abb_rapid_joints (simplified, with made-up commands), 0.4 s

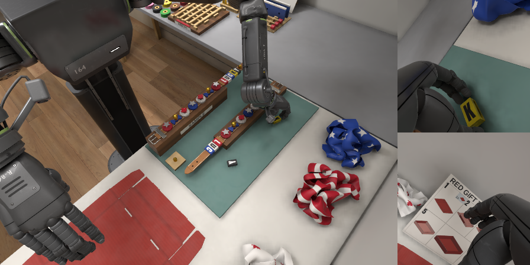R joints 129 48 -110 96 89 -72 48, 572 -221 400, 0 0 -100, 100 0 0, 81, tips 13 -10 103, 18 89 104, 3 89 105, -11 90 102, -24 88 86. L joints 92 44 -129 89 58 -73 132, 537 362 26, -1 0 -100, -31 -95 0, 39, tips 12 -13 105, 20 -65 105, 5 -65 106, -8 -33 55, -18 -33 50. Torso joints 734. Base. Camera 772 -135 723, -46 31 -83, 67 74 -9
T_ROB_R: MoveAbsJ [129.0,48.1,-109.8,96.4,89.2,-71.7,48.3], v10, fine, tool0;
T_ROB_R: g_MoveTo 80.6;
T_ROB_R: Set_thumb [12.5,-10.3,103.3];
T_ROB_R: Set_index [17.7,89.0,104.3];
T_ROB_R: Set_middle [3.3,89.5,105.3];
T_ROB_R: Set_ring [-10.6,89.9,102.2];
T_ROB_R: Set_little [-23.7,87.9,85.8];
T_ROB_L: MoveAbsJ [91.6,44.5,-129.1,88.8,57.7,-73.3,131.6], v10, fine, tool0;
T_ROB_L: g_MoveTo 39.0;
T_ROB_L: Set_thumb [12.3,-13.4,104.7];
T_ROB_L: Set_index [20.3,-64.9,105.3];
T_ROB_L: Set_middle [4.8,-65.1,105.7];
T_ROB_L: Set_ring [-8.0,-33.5,55.1];
T_ROB_L: Set_little [-18.1,-32.8,50.3];
Set_torso [734.1];
Set_base [0.0,0.0,0.0];

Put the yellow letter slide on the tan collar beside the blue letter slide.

T_ROB_R: MoveAbsJ [128.9,48.1,-109.9,96.7,89.0,-71.5,48.4], v10, fine, tool0;
T_ROB_L: MoveAbsJ [90.8,44.0,-129.3,88.0,57.5,-72.5,132.0], v10, fine, tool0;
T_ROB_L: g_MoveTo 39.3;
T_ROB_L: Set_thumb [12.4,-13.2,104.7];
T_ROB_L: Set_index [20.3,-65.1,105.3];
T_ROB_L: Set_middle [4.8,-65.2,105.7];
T_ROB_L: Set_ring [-8.0,-33.6,54.3];
T_ROB_L: Set_little [-18.0,-32.8,50.4];
Set_torso [736.4];
Set_base [-0.1,0.0,0.0];
